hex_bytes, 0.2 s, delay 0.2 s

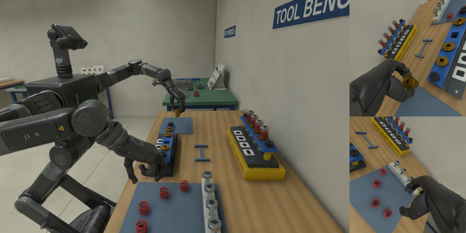R -93 338 439, 0 100 0, 98 0 22, 44, tips 15 17 124, 24 76 125, 7 76 125, -10 41 67, -21 40 59. L 3 360 1070, 0 100 0, -79 0 61, 32, tips 15 -23 124, 24 -70 125, 6 -70 125, -10 -42 56, -22 -42 51. Base. Camera 1359, -1 35 94, 100 4 0

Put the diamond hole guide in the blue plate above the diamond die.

7FD8038038008008008AF800800800800800800800800800800800800800800800A2076181A7F880F6A8D0B800800800800800800800800800800800800800800800800800800
